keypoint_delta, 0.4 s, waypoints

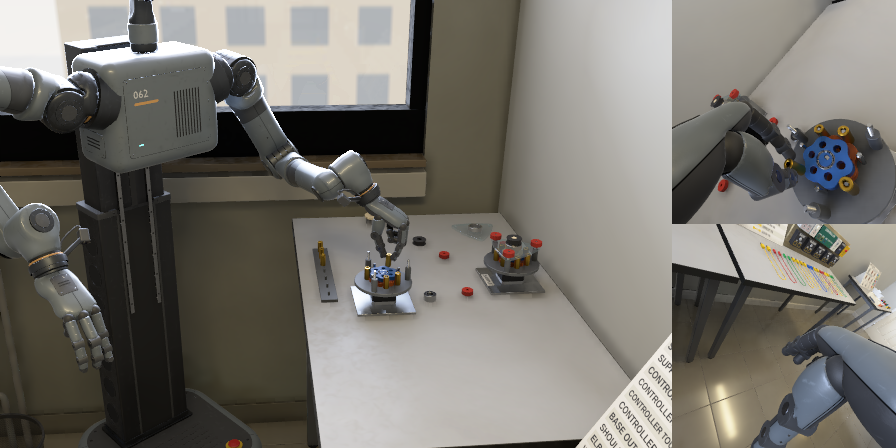R -430 725 1122, 0 100 0, 71 0 -71, 96, tips 17 -13 122, 29 106 123, 6 107 125, -18 107 121. L 138 772 1603, 0 100 0, -98 0 22, 1, tips 16 -33 123, 24 -58 125, 6 -44 70, -13 -41 62. Base. Camera 883, 1 40 92, 100 -1 0

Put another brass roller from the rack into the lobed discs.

R500500500t500500500i500500500 L494485490505500501496500502t501496499i499505499m500500500r500499500 B500500500
